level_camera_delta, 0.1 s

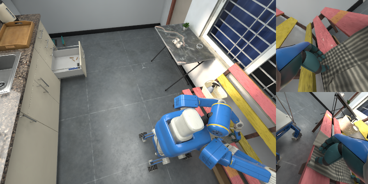R 909 1343 246, 0 100 1, -6 -1 100, 26, tips 15 26 124, 21 68 126, 4 67 125. L 1112 1343 300, -1 100 0, -43 0 90, 26, tips 15 -26 125, 22 -67 125, 4 -67 125. Base. Camera 1683, 5 84 54, 100 -6 0

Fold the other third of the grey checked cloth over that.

R509489476499498500501t500499500i500500500m500499500 L506488475500498500499t500500500i500500500m500500500
